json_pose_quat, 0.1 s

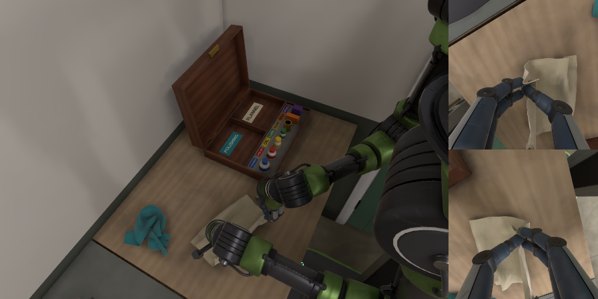R 315 14 88, -3 2 -100, -93 35 3, 0, tips 0 -9 145, 12 3 147, -12 4 146. L 374 194 88, -3 2 -100, 87 -50 -4, 0, tips 0 7 146, 12 -7 148, -12 -6 147. Base. Camera 190 446 983, 33 -52 -79, -87 -50 -3
{"right": {"position": [0.315, 0.014, 0.088], "rotation": [0.008, 0.568, -0.823, -0.016], "gripper": 0.000, "thumb": [0.000, -0.009, 0.145], "index": [0.012, 0.003, 0.147], "middle": [-0.012, 0.004, 0.146]}, "left": {"position": [0.374, 0.194, 0.088], "rotation": [0.015, -0.865, -0.501, 0.010], "gripper": 0.000, "thumb": [0.000, 0.007, 0.146], "index": [0.012, -0.007, 0.148], "middle": [-0.012, -0.006, 0.147]}, "base": [0.000, 0.000, 0.000]}

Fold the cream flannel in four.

{"right": {"position": [0.323, 0.011, 0.087], "rotation": [0.009, 0.575, -0.818, -0.016], "thumb": [0.000, -0.002, 0.142], "index": [0.012, -0.004, 0.144], "middle": [-0.012, -0.001, 0.144]}, "left": {"position": [0.380, 0.191, 0.087], "rotation": [0.015, -0.861, -0.508, 0.011], "thumb": [0.000, -0.002, 0.142], "index": [0.012, 0.002, 0.144], "middle": [-0.012, 0.002, 0.144]}}
